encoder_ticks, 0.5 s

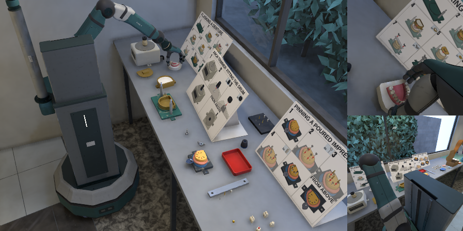R joints 86 35 99 9 0, 121 -618 839, 0 0 -100, 8 -100 0, 70, tips 15 5 125, 21 90 126, 4 89 125. Torso joints 527. Base. Camera -1531 35 1940, 70 -28 -66, -36 -93 0
3023,2448,3172,2151,2047,70,15,5,125,21,90,126,4,89,125,527,0,0,2048

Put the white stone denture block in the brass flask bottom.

3024,2451,3172,2148,2046,49,15,16,125,21,79,126,4,77,125,527,0,0,2048
